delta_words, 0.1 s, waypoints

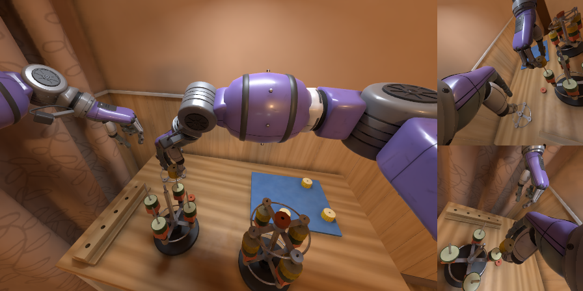R -125 303 326, 0 100 0, -79 0 62, 31, tips 15 24 124, 23 69 125, 7 71 125, -10 43 56. L -261 271 408, 10 99 13, -92 14 -36, 10, tips 15 -29 124, 15 -65 125, 7 -43 74, -10 -40 66. Base. Camera 533, 0 57 82, 100 0 0

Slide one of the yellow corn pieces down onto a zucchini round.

R down 7 away 1 tipaway 0 close 14t500510498i500495499m500495498r500500500 L right 1 tipaway 0 open 1t500501501i500500500m500500500r500500499 B500500500
